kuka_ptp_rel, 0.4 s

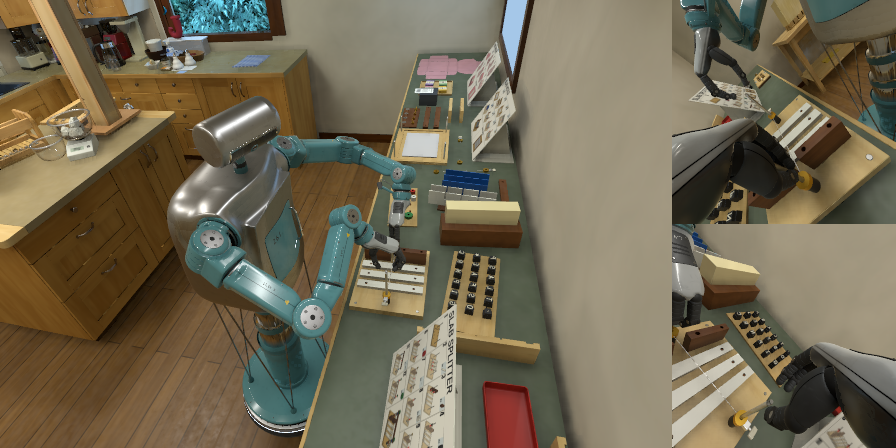R joints 64 14 -64 115 29 -105 65, 451 -7 1053, 2 0 -100, 99 15 2, 33, tips 15 23 124, 21 71 125, 4 71 125. L joints 59 54 -61 96 100 -69 -59, 447 220 967, 1 0 -100, -1 100 0, 1, tips 17 -39 123, 21 -54 124, 4 -56 124. Torso joints 371. Base. Camera 586 -816 1893, -25 73 -63, 96 25 -9

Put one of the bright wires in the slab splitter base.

R: PTP_REL {A1 0.01, A2 -0.05, A3 -0.02, A4 -0.03, A5 -0.01, A6 -0.01, A7 0.01}
L: PTP_REL {A1 -0.02, A2 0.03, A3 0.01, A4 -0.02, A5 0.03, A6 0.01, A7 -0.05}
L: GRIP(7.1)
L: SET_thumb({thumb_x -1.1, thumb_y 8.7, thumb_z 2.3})
L: SET_index({index_x 0.9, index_y -4.9, index_z 1.9})
L: SET_middle({middle_x 0.0, middle_y -2.0, middle_z 0.9})
